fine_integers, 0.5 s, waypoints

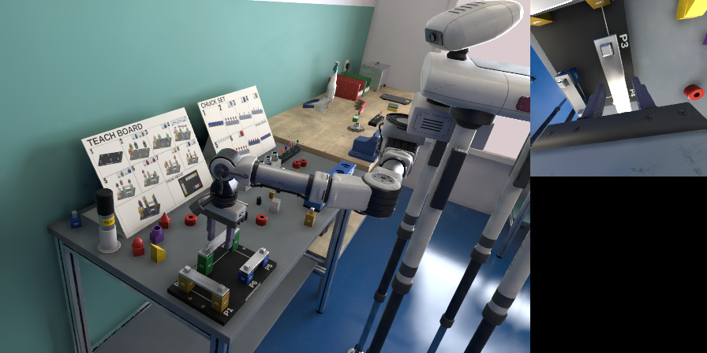R 627 446 962, 0 0 -100, 99 -16 0, 46. Base. Camera 304 1162 1579, 26 -85 -47, -93 -35 12
62658,44556,96234,23874,20392,21,4616,0,0,0

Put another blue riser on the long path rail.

62709,40693,100140,22911,21470,33,4615,6,23,2
